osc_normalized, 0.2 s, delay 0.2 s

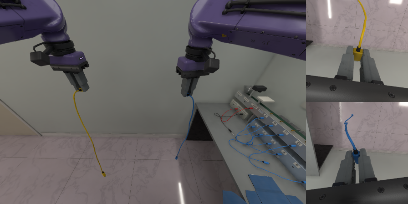R 460 -126 581, 4 1 -100, -24 97 0, 13. L 478 272 591, 3 0 -100, 11 99 1, 17. Base. Head 0 38. Camera 136 0 787, 79 0 -62, 0 -100 0

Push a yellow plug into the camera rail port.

[0.000, 0.000, 0.000, 0.000, 0.000, 0.000, 0.99, 0.000, 0.000, 0.000, 0.000, 0.000, 0.000, 0.99, 0.026, 0.000, 0.000, 0.000, 0.000]
